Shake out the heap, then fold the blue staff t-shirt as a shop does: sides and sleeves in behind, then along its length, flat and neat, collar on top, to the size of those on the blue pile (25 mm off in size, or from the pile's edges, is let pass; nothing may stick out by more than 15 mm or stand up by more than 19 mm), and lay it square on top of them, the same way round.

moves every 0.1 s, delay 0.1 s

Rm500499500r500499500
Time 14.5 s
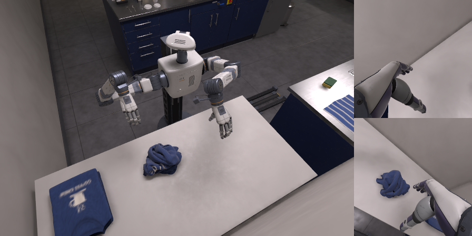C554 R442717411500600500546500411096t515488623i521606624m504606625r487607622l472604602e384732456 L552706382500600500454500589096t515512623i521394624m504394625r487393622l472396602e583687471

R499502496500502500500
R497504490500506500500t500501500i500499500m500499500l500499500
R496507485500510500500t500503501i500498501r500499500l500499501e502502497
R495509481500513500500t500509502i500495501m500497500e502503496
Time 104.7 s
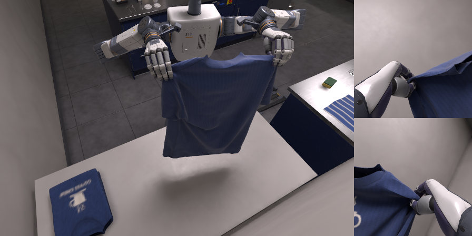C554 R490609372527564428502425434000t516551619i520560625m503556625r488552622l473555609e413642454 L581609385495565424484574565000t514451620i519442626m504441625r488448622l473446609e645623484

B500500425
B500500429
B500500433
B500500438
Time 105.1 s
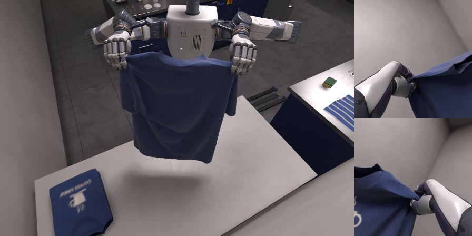C554 R453609385510564424487425435000t516551619i520560625m503556625r488552622l473555609e396642482 L545609376478565427499575567000t514451620i519442626m504441625r488448622l473446609e629623458

B500500446
B500500455
B500500466
B500500477
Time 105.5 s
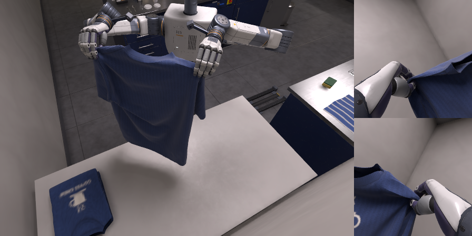C554 R427609399497564423477425438000t516551619i520560625m503556625r488552622l473555609e388642504 L516609375466565432510575566000t514451620i519442626m504441625r488448622l473446609e614623441

B500500489
hold
hold
hold
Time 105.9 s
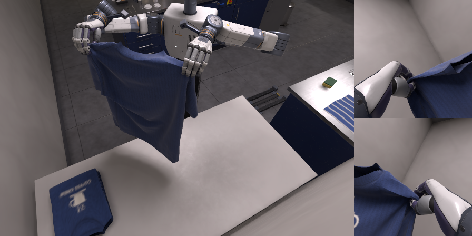C554 R421609403494564424474425439000t516551619i520560625m503556625r488552622l473555609e386642510 L509609376463565433513575565000t514451620i519442626m504441625r488448622l473446609e609623437

hold
hold
hold
hold
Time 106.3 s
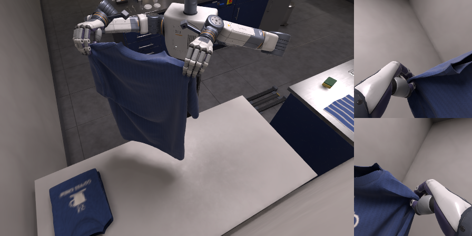C554 R421609403494564424474425439000t516551619i520560625m503556625r488552622l473555609e386642510 L510609376463565433513575565000t514451620i519442626m504441625r488448622l473446609e609623438

hold
hold
hold
hold
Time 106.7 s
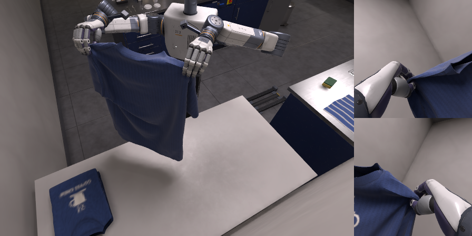C554 R421609403494564424474425439000t516551619i520560625m503556625r488552622l473555609e386642510 L510609375463565433513575565000t514451620i519442626m504441625r488448622l473446609e609623438

hold
hold
hold
hold
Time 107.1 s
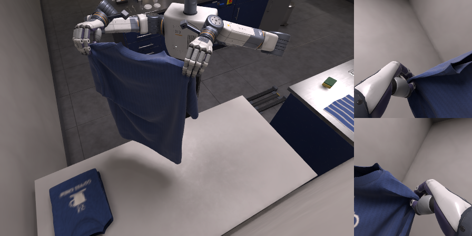C554 R421609403494564424474425439000t516551619i520560625m503556625r488552622l473555609e386642510 L510609375463565433513575565000t514451620i519442626m504441625r488448622l473446609e609623438

hold
hold
hold
hold
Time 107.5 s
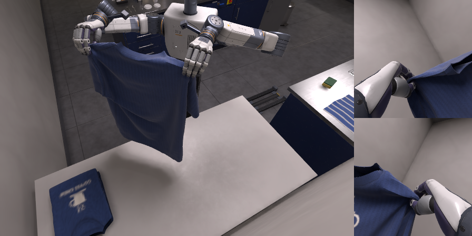C554 R421609403494564424474425439000t516551619i520560625m503556625r488552622l473555609e386642510 L510609375463565433513575565000t514451620i519442626m504441625r488448622l473446609e609623438

hold
hold
hold
hold
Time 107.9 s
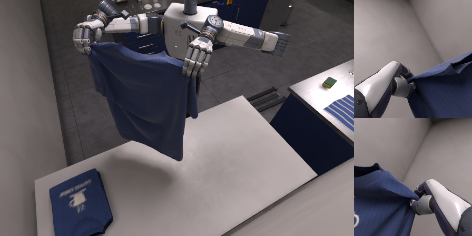C554 R421609403494564424474425439000t516551619i520560625m503556625r488552622l473555609e386642510 L510609375463565433513575565000t514451620i519442626m504441625r488448622l473446609e609623438

hold
hold
hold
hold
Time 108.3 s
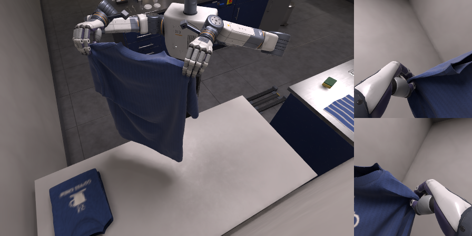C554 R421609403494564424474425439000t516551619i520560625m503556625r488552622l473555609e386642510 L510609375463565433513575565000t514451620i519442626m504441625r488448622l473446609e609623438

hold
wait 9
R503502499500501500500 L501502494500501500500
R507505499499502499500 L502505487499502500500
R510508497499502499500 L504507481499502499500
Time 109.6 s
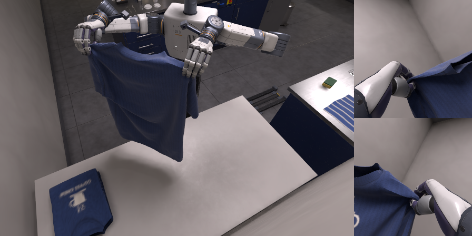C554 R422610403493564424474425439000t516551619i520560625m503556625r488552622l473555609e387642510 L510610374463565433513575565000t514451620i519442626m504441625r488448622l473446609e609624437

R512509497499502499500 L505508478498502499500
R513509497499503500500 L504510475498502499500
R513509497499504499500 L503510474498503500500
R515510497499504499500 L503511472498503499500
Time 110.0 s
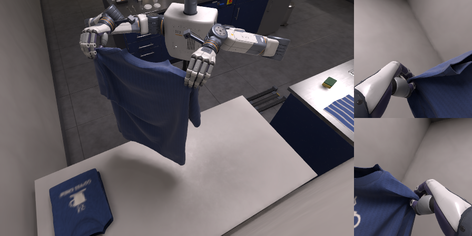C554 R427613402491563423471424442000t516551619i520560625m503556625r488552622l473555609e388643507 L512613365462564433516576563000t514451620i519442626m504441625r488448622l473446609e610627436

R516511497499504499500 L503511471498503499500e499507497
R519511497499503499500 L503512469498504499500e498506497
R520512496499504499500 L502511468498504500500e496507496
R521512496499504499500 L501512468497504499500e493508494
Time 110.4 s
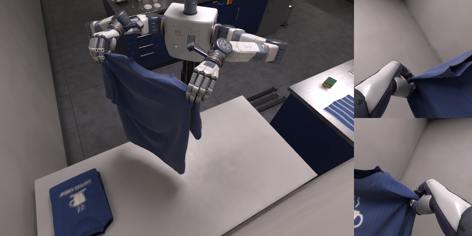C554 R433618401488562422466424444000t516551619i520560625m503556625r488552622l473555609e390644502 L513618353459563434520577560000t514451620i519442626m504441625r488448622l473446609e610631435

R521513495498504499500 L501512468497503499500
R522513495498504499500 L501513467497503499500
R523513495499504499500 L500514467498504499500
R524512495499504499500e515498479 L499513468498504499500
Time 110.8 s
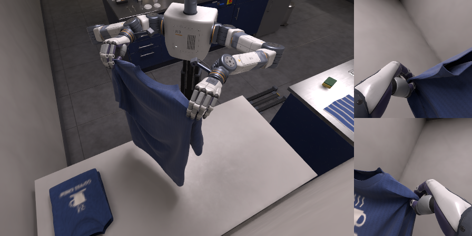C554 R442623399485560422462423448000t516551619i520560625m503556625r488552622l473555609e394645494 L513623340457561434525579556000t514451620i519442626m504441625r488448622l473446609e606634432

R524513494499504499500 L499512468497504499500
R524512494498504499500 L498512470497503499500m501510495
R523512493498504498500 L498512471498503499500
R523512492499504499500 L497513473498503499500
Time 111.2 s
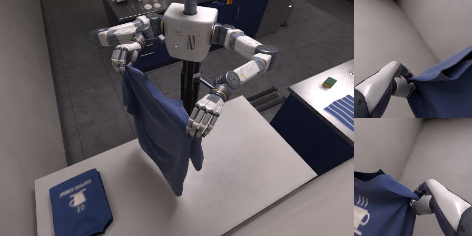C554 R451628396481559421458423452000t516551619i520560625m503556625r488552622l473555609e400646486 L513628327454560434529580553000t514451620i519442625m504441625r488448622l473446609e599635429

R522512492499504499500 L497511474498503500500
R522511493499504499500e518500482 L498511475498503500500
R520510493499504499500 L499508477497503499500
R518508494499503499500 L500505480497502499500
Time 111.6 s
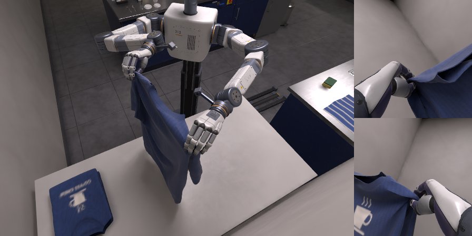C554 R460633393478558422454423455000t516551619i520560625m503556625r488552622l473555609e408647477 L512633316452559435532581549000t514451620i519442626m504441625r488448622l473446609e588629428

R517508493499503499500 L499506482498502499500e467505496
R515507493 L499508483499502499500e471515494
R513507494499502500500 L499508486
R508504497 L499505492
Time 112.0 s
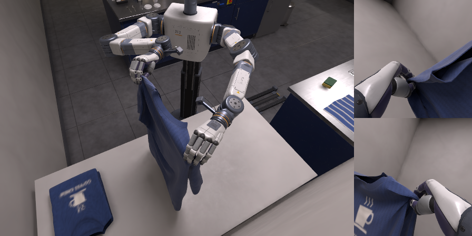C554 R466635391476558422452423458000t516551619i520560625m503556625r488552622l473555609e415648472 L511635310450557435534582546000t514451620i519442626m504441625r488448622l473446609e574628427

L499502498499500500500
Ri500478491
hold
R500500500 L501499500
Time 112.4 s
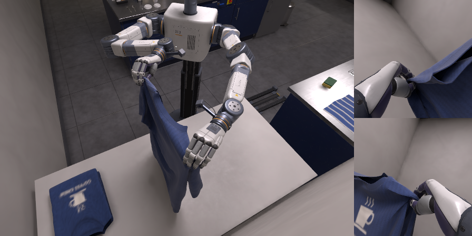C554 R468636390475557422452423459000t516551619i519560625m503556625r488552622l473555609e417648470 L511637308450557435535582545000t514451620i519442626m504441625r488448622l473446609e571631426

hold
hold
hold
hold
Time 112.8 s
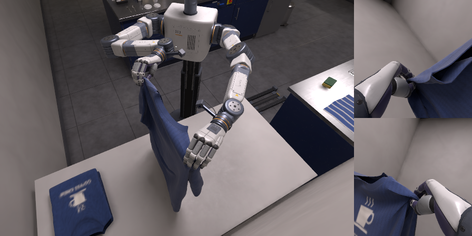C554 R468637390475557422452423459000t516551619i519560625m503556625r488552622l473555609e417648470 L511637308450557435535582545000t514451620i519442626m504441625r488448622l473446609e571631426

L500499502
L500499502
hold
hold
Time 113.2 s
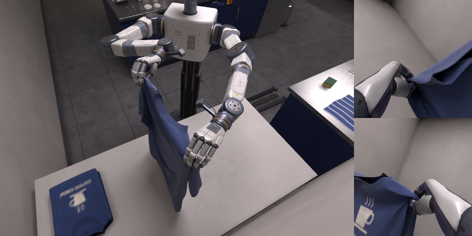C554 R468637390475557422452423459000t516551619i519560625m503556625r488552622l473555609e417648470 L511636308450557435535582545000t514451620i519442626m504441625r488448622l473446609e572631426

hold
hold
hold
hold
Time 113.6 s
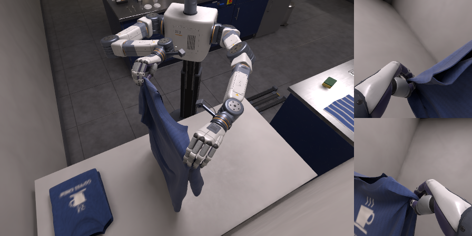C554 R468637390475557422452423459000t516551619i519560625m503556625r488552622l473555609e417648470 L511636308450557435535582545000t514451620i519442626m504441625r488448622l473446609e572631426

hold
hold
hold
hold
